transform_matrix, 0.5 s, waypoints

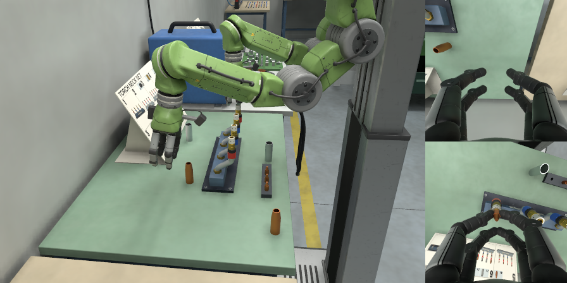R 333 -155 183, 0 0 -100, -26 97 0, 5, tips 19 -9 146, 18 12 146, -18 6 146, -18 -3 146. L 470 305 199, 17 0 -99, 0 100 0, 34, tips 18 25 147, 18 -25 146, -18 -25 146, -18 25 146. Base. Camera 230 1089 652, 13 -88 -45, -99 -13 -3
right matrix: -0.965 -0.261 0.000 0.333 -0.261 0.965 0.001 -0.155 0.000 0.001 -1.000 0.183; gripper: 0.005; thumb: 0.019 -0.009 0.146; index: 0.018 0.012 0.146; middle: -0.018 0.006 0.146; ring: -0.018 -0.003 0.146
left matrix: -0.986 0.003 0.167 0.470 0.003 1.000 -0.003 0.305 -0.167 -0.003 -0.986 0.199; gripper: 0.034; thumb: 0.018 0.025 0.147; index: 0.018 -0.025 0.146; middle: -0.018 -0.025 0.146; ring: -0.018 0.025 0.146
base: 0.000 0.000 0.000

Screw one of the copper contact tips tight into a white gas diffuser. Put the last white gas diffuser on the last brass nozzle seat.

right matrix: -0.970 0.245 0.000 0.331 0.245 0.970 0.001 -0.165 0.000 0.001 -1.000 0.184; gripper: 0.000; thumb: 0.019 0.011 0.136; index: 0.017 -0.018 0.129; middle: -0.018 -0.023 0.127; ring: -0.018 0.026 0.126
left matrix: -0.986 0.003 0.167 0.469 0.003 1.000 -0.003 0.305 -0.167 -0.003 -0.986 0.199; thumb: 0.018 0.025 0.146; middle: -0.018 -0.024 0.146; ring: -0.018 0.024 0.146
